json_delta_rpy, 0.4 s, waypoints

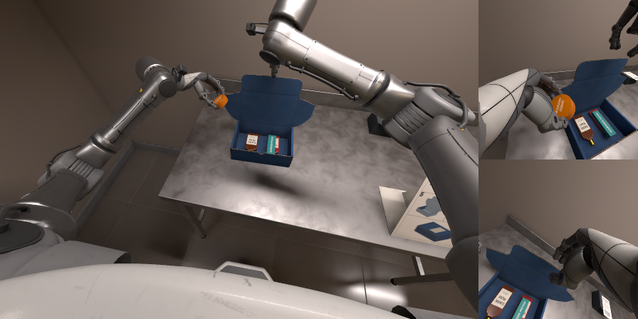R 738 -1 348, 10 0 -100, 100 0 10, 30, tips 15 28 134, 26 74 135, 7 74 135, -11 44 71. L 692 190 237, -3 -64 -77, -100 8 -3, 49, tips 13 -19 134, 27 -85 135, 7 -84 135, -11 -47 60. Base. Camera 129 14 676, 57 10 -82, 17 -99 0

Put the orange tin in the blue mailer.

{"right": {"thumb": {"thumb_x": -0.2, "thumb_y": -0.2, "thumb_z": 0.0}, "index": {"index_x": -0.1, "index_y": -0.9, "index_z": 0.2}, "middle": {"middle_x": 0.3, "middle_y": -0.6, "middle_z": -0.4}, "ring": {"ring_x": 0.1, "ring_y": -0.4, "ring_z": -0.3}}, "left": {"position": {"x": 0.4, "y": 15.3, "z": -6.8}, "rotation": {"roll": -2.7, "pitch": 2.1, "yaw": 4.6}, "grip": 0.33, "thumb": {"thumb_x": 2.0, "thumb_y": -43.0, "thumb_z": -15.0}, "index": {"index_x": -3.8, "index_y": 23.8, "index_z": -5.0}, "middle": {"middle_x": 0.0, "middle_y": 22.0, "middle_z": -6.0}, "ring": {"ring_x": 0.0, "ring_y": 0.8, "ring_z": 0.7}}, "base": {"forward": 0.0, "left": -0.1, "turn_left": 0.0}}
